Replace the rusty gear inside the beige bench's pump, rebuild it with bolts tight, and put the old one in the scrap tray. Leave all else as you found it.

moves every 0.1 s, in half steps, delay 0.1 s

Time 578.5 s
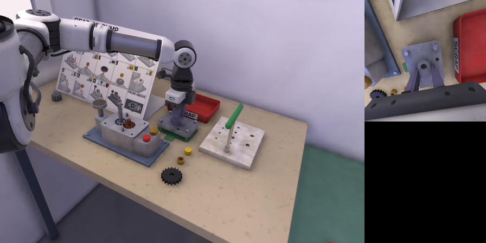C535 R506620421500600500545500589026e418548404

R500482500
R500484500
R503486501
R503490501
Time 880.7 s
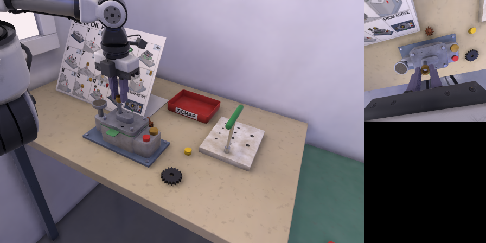C535 R462592404500600500589500454021e377524376

hold
R500502500
R500504500
R499506498
R499508498
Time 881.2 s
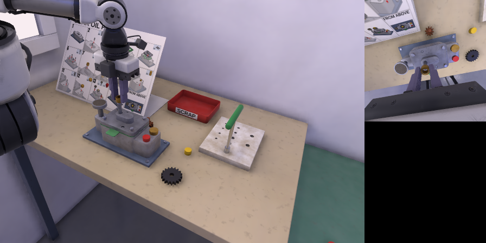C535 R462592404500600500589500454021e377524376

R498508501
R498508501
R498508501
R500508500
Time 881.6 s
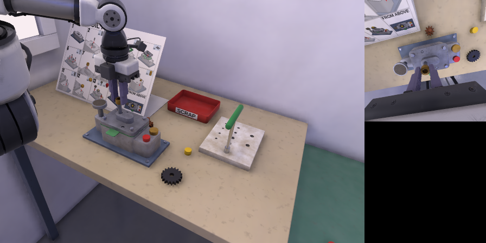C535 R462594404500600500589500454021e377525376

R501508502
R501510502
R501512502
R500512500
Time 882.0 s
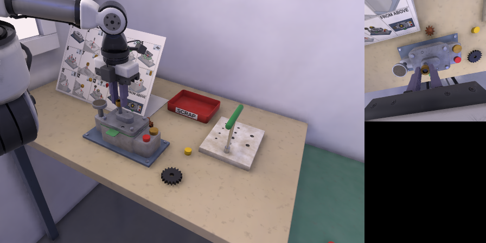C535 R462595404500600500589500454021e377526377

R500512500
R500512500
R501512502
R500514500
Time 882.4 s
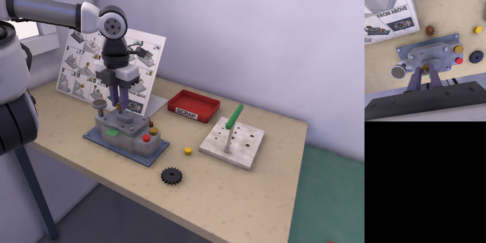C535 R462598404500600500589500454021e377527377

R500512500
R500512500
R498508501
R497508499
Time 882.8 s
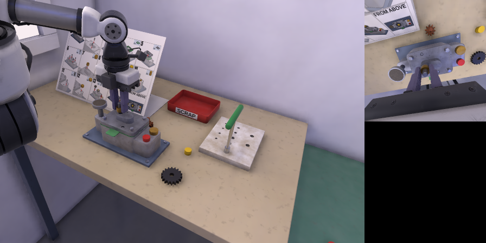C535 R462601404500600500589500454021e377528378

R499506498
R499506498
R500504500
R500504500
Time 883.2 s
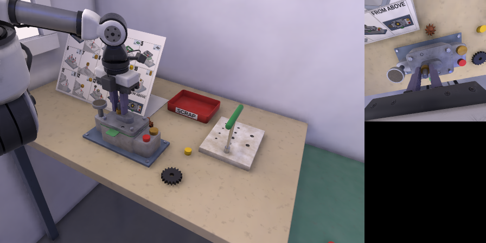C535 R462602404500600500589500454021e377529377

R502506499
R500500500
hold
hold
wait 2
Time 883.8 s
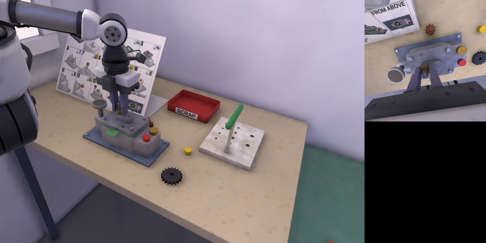C535 R462602404500600500589500454021e377529377

hold
R500500500500500500514
R500500500500500500513
hold
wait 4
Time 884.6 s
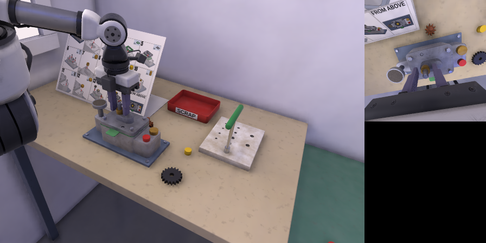C535 R462602404500600500589500454034e377529377

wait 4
R500496500
R499488503
R499478503500500500505
R498468501
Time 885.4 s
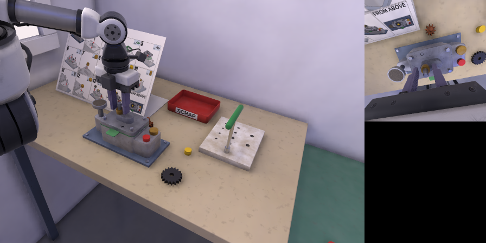C535 R462600404500600500589500454034e377528377

R499458498
R501454497499500498504
R510458489497502499500
R521468477498504501508
